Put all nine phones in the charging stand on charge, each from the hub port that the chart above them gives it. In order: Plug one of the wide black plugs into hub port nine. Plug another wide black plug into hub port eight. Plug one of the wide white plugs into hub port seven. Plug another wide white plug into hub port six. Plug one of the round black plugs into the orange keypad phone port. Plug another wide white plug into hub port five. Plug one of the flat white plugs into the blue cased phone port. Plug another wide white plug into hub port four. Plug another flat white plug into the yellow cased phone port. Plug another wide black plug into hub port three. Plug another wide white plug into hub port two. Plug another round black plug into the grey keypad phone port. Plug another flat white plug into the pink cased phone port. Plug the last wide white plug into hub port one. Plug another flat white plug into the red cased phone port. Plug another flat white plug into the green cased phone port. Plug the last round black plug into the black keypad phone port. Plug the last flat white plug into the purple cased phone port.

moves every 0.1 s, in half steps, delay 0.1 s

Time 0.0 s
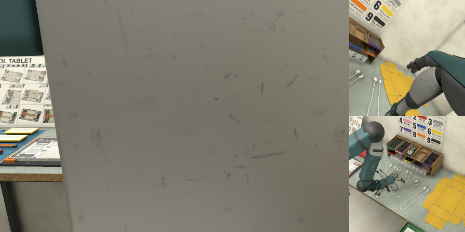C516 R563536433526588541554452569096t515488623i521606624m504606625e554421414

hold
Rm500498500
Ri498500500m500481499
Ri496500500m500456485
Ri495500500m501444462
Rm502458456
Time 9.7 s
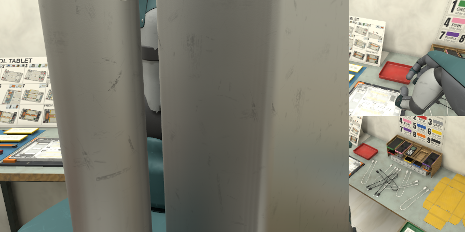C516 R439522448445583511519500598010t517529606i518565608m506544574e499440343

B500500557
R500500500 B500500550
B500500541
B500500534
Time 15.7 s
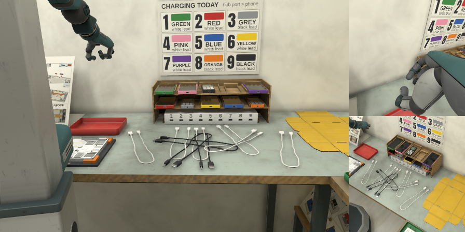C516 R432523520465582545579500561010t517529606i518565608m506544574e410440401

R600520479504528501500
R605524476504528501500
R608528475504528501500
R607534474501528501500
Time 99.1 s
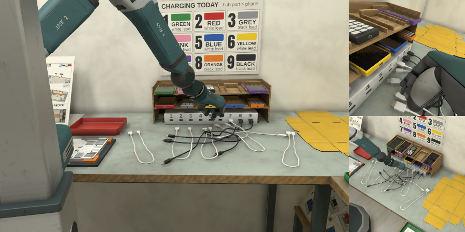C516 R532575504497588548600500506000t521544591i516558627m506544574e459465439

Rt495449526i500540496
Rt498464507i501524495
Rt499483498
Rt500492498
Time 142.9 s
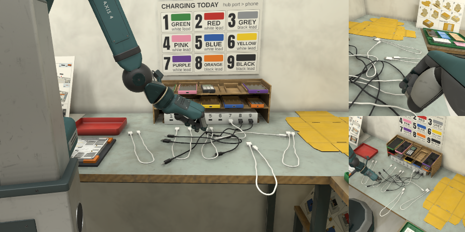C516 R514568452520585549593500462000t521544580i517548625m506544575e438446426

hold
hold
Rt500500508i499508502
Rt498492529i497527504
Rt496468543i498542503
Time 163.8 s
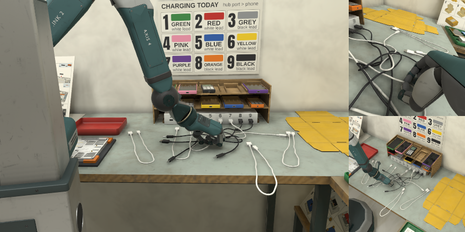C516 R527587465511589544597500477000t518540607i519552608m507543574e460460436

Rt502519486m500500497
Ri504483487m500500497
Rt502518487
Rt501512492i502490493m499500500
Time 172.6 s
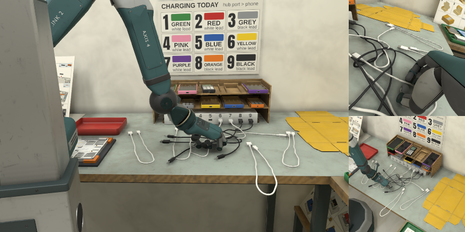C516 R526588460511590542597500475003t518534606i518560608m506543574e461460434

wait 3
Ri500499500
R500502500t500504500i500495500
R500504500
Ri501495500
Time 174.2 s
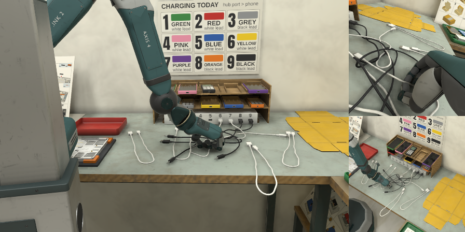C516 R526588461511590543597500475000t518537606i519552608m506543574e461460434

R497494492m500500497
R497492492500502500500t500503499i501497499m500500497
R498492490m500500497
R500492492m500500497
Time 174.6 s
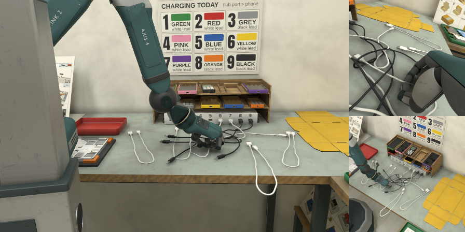C516 R525587460511590542597500474000t518538606i519552608m506543570e460459433

R500492492i500497498
R498492490499500501500
R498494490
R498496490500502500500m500500501
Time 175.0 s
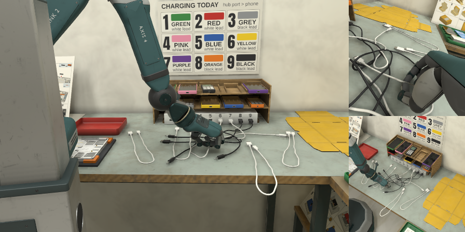C516 R525585458511590541596500474000t518538606i519552608m506543567e458458432

R500498489
R498498487
R497498489499502501500
R497496489
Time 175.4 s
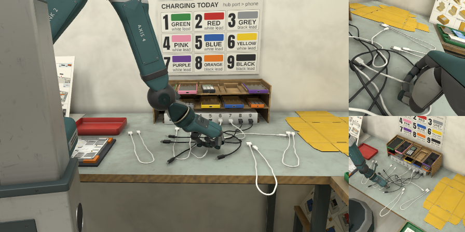C516 R525585455512591541596500472000t518538606i519552608m506543568e458457431

R498496487
R498498487499502499500
R500498489
R498498490
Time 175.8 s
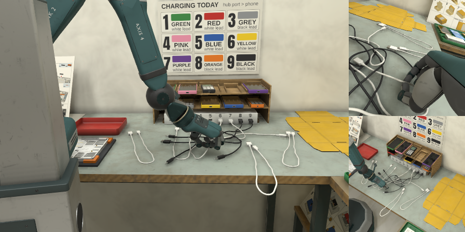C516 R524584453512591540596500471000t518538606i519552608m506543568e457457430

R497498489499502501500
R498500487
R500500489
R500498489500502500500
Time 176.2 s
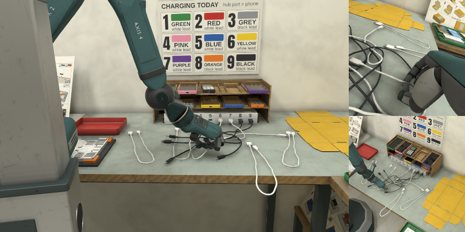C516 R524584450512591539595500470000t518538606i519552608m506543568e456456429

R498498487500502500500
R497498489
R498498490500502500500
R498500487
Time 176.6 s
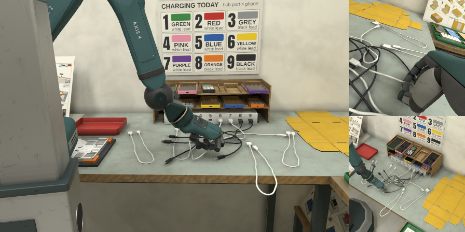C516 R524584448513591539595500469000t518538606i519552608m506543568e456456428

R498500487499502501500
R498500487
R500500489
R498502487499502499500
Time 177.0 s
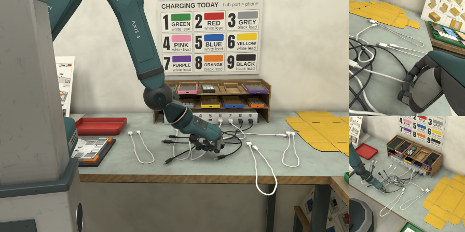C516 R523584445513592538595500467000t518538606i519552608m506543568e456455427

R498500487
R497500489
R498500490499502501500
R498502490
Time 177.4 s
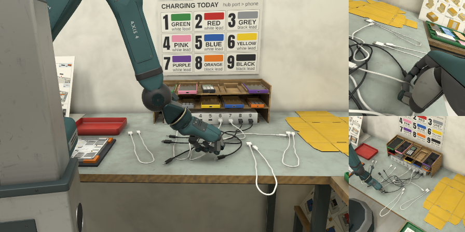C516 R523584443513592537594500466000t518538606i519552608m506543568e456455426

R498502487
R498502487500502500500
R498500487500502500500
R497500489499502501500
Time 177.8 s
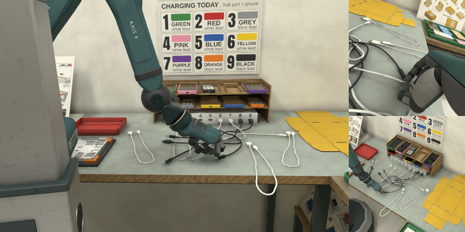C516 R522584441514592536594500465000t518538606i519552608m506543568e456455425

R497502489
R498502487500502500500
R498502487500502500500
R500502489
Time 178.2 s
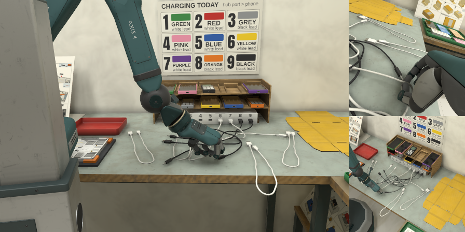C516 R522585438514592536593500464000t518538606i519552608m506543568e456455424

R500502489500502500500
R498502487500502500500
R497502489500502500500
R498502490500502500500
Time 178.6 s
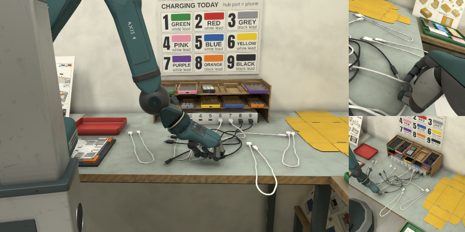C516 R521585436514593535592500462000t518538606i519552608m506543568e456455423

R500504489500502500500
R498504487500502500500
R498502487500502500500
hold
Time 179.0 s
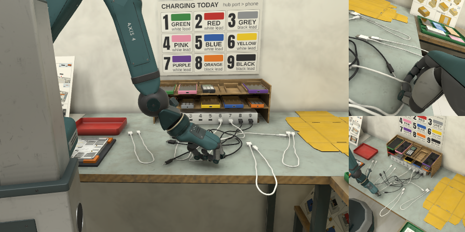C516 R521586434515593535592500461000t518538606i519552608m506543568e456455422

R500502497
R500502500500500500500
R500500500
hold
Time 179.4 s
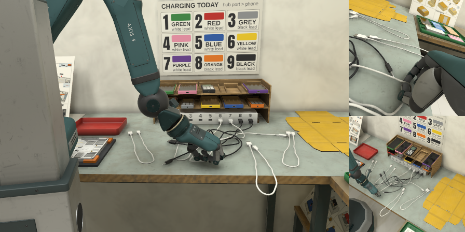C516 R521586433515593534592500460000t518538606i519552608m506543568e457456422

hold
R500498500
R498494496
R497490494
R497490494500500500500
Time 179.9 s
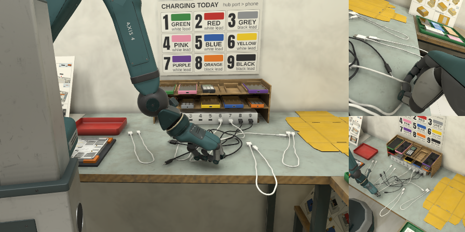C516 R521586432515593534592500460000t518538606i519552608m506543568e456455421

R497490494
R497490494499500501500
R497492494
R496494493
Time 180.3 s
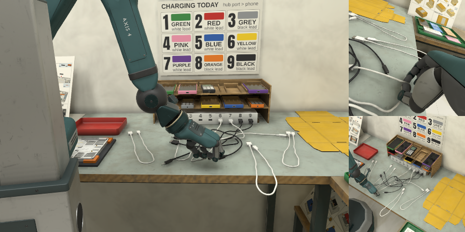C516 R520583431515593533592500460000t518538606i519552608m506543568e454453421

R495496490500502500500
R494498489
R494498489
R495498490497500500500
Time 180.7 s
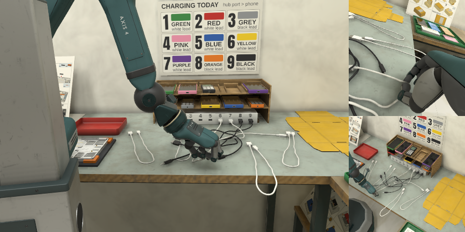C516 R519583429515593533591500459000t518538606i519552608m506543568e452453420

R495498490
R494500489499502501500
R494502489
R495502490500502500500
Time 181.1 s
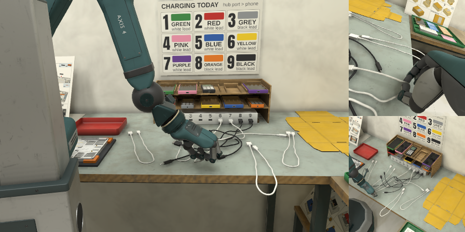C516 R518582427515594532591500458000t518538606i519552608m506543568e451452419

R495502490500502500500
R495502490
R497502494
R499502499500500500500
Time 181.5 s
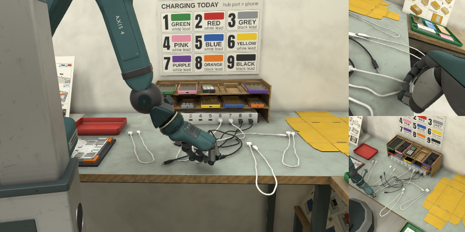C516 R517583425515594531590500457000t518538606i519552608m506543568e451452418

hold
hold
hold
hold
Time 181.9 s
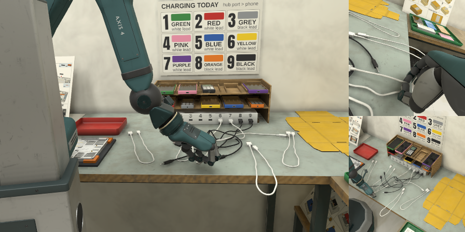C516 R517583425515594531590500457000t518538606i519552608m506543568e452452418

R500510497501502499500
R498520496503504500500
R497524497504506498500
R497522497504506498500
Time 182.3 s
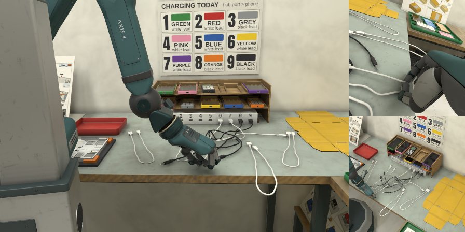C516 R517585424516594532590500455000t518538606i519552608m506543568e454454418

R497514497
hold
hold
Ri501496499m500501499
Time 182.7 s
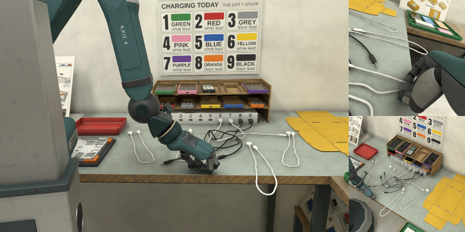C516 R517588424517593533588500453000t518538606i519552608m506543568e457456418

R500500500t500504499i501496498
Rm500501498
hold
hold
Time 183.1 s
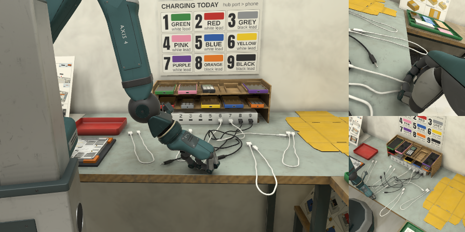C516 R517588424517593533588500453000t519538606i520552608m506544567e457456418

R500500500m500500499
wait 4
Rt499502499i500498499m500500501
Rt499496500i499506500m500499504
Rt499490501i498514500m500500506
Rt499489501i498515500m500500503
Rt499489501m500500502
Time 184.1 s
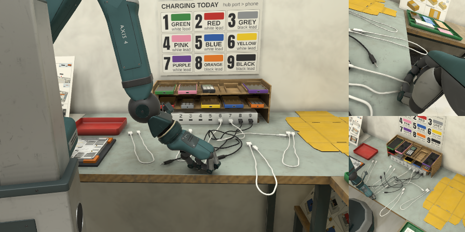C516 R517588424517593533588500453000t518535606i519557608m506544569e457455418

Rt499491500m500500504
Rt499493500
Rm500500503
R500496500
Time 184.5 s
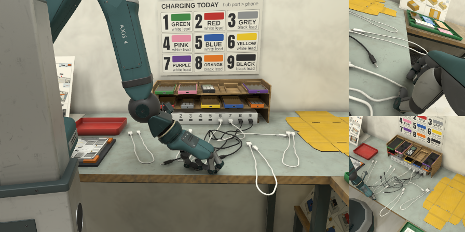C516 R517588424517593533588500453016t518524606i517568608m506544573e457455418

R500490500
R499480501t500502501
R499470501t500503500
R501472501496496502500t500504500
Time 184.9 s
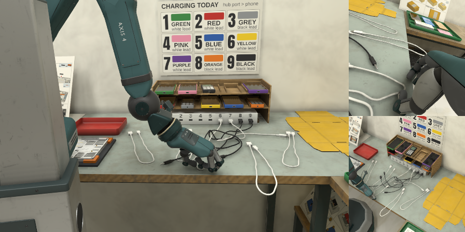C516 R517586424517593533588500453019t517522606i517568608m506544574e454454418

R504484504490488507500
R509492508486480512500
R510490512483476515500
R510488512482472516500
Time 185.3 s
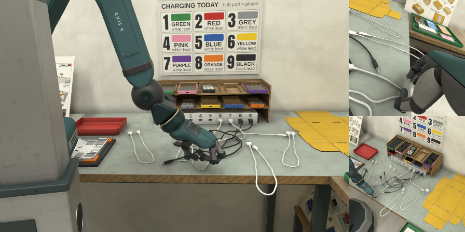C516 R517582425510595529592502461015t517526606i517568608m506544574e449451419

R510488512481470515500
R512488511483470515500
R512488511483470515500
R512490514483470515500
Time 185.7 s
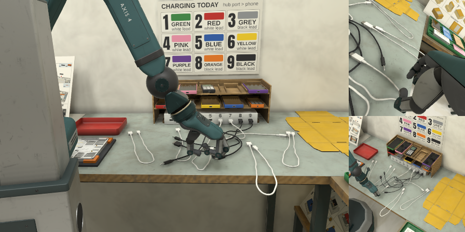C516 R519579427494599516598509480015t517526606i517568608m506544574e448450420

R512490514485468516500
R510490512485468516500
R510492512486468515500
R510492512486468515500
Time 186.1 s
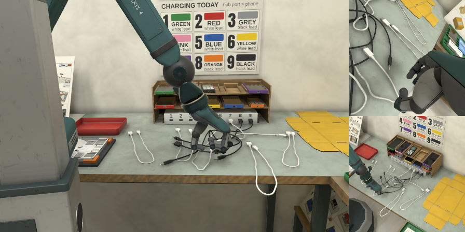C516 R521577429480598501598520502015t517526606i517568608m506544574e448451421

R510492512488468516500
R510492512489468514500
R509492514489468514500
R509494514489466514500
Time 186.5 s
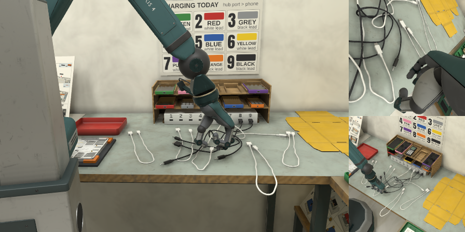C516 R523575430471595486592531523015t517526606i517568608m506544574e451452423

R510494512489466514500
R509496511492466514500
R509496511492466514500
R509496514492466514500
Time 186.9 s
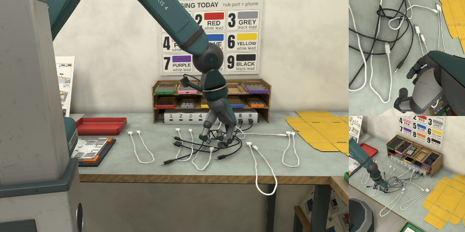C516 R524574432467590471579543543015t517526606i517568608m506544574e455455425

R510496512493466516500
R509496511493466516500
R507496510495466514500
R507498510496466516500
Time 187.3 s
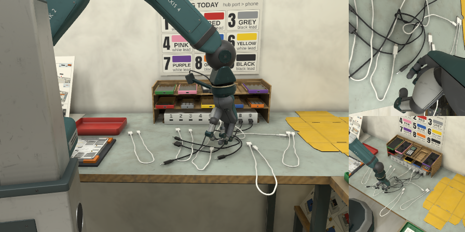C516 R526573434466584457560554559015t517526606i517568608m506544574e460459427

R507500510496466516500
R507500510496466516500
R507500510499466516500
R507500510499466516500
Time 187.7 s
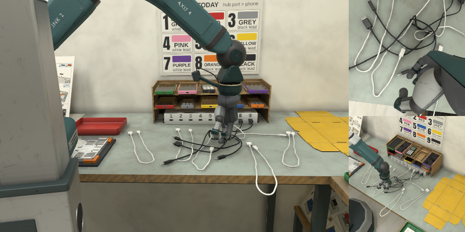C516 R528572436469579447537561570015t517526606i517568608m506544574e465463429

R507500510499466516500
R507500510501466517500
R507500510501468517500
R507502510502468516500
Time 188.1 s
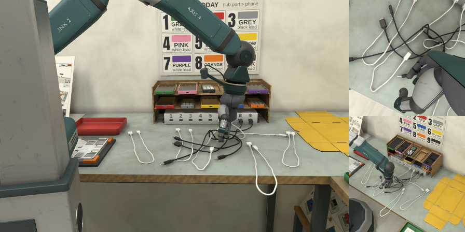C516 R530572438475575439510564576015t517526606i517568608m506544574e470468432

R507504510503466517500
R506504508503466517500
R506504508503468517500
R506502508505470518500
